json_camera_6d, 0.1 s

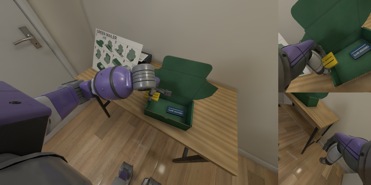R 413 476 205, 0 61 79, 26 -76 59, 31, tips 15 24 124, 20 70 126, 4 69 125, -12 70 122. L 69 6 487, 0 62 79, -40 72 -57, 47, tips 15 -12 124, 21 -74 126, 4 -74 125, -13 -72 121. Base. Head 25 52. Camera 1305, 0 -62 -79
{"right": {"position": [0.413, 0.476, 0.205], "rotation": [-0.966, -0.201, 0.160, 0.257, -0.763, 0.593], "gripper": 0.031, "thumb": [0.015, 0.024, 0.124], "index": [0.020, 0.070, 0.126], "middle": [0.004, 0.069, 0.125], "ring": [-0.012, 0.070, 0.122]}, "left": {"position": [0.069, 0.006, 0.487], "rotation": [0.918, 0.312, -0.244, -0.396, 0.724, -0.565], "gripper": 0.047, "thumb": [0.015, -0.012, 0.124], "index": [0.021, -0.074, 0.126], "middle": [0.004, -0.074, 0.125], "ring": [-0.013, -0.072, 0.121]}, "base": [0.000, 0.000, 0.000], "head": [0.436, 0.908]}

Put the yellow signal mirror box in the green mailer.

{"right": {"position": [0.413, 0.476, 0.205], "rotation": [-0.966, -0.201, 0.160, 0.257, -0.763, 0.593], "gripper": 0.031, "thumb": [0.015, 0.024, 0.124], "index": [0.020, 0.070, 0.126], "middle": [0.004, 0.069, 0.125], "ring": [-0.012, 0.070, 0.122]}, "left": {"position": [0.096, 0.017, 0.486], "rotation": [0.918, 0.312, -0.245, -0.397, 0.724, -0.564], "gripper": 0.033, "thumb": [0.016, -0.027, 0.123], "index": [0.021, -0.064, 0.124], "middle": [0.004, -0.069, 0.124], "ring": [-0.013, -0.070, 0.121]}, "base": [0.000, 0.000, 0.000], "head": [0.435, 0.908]}
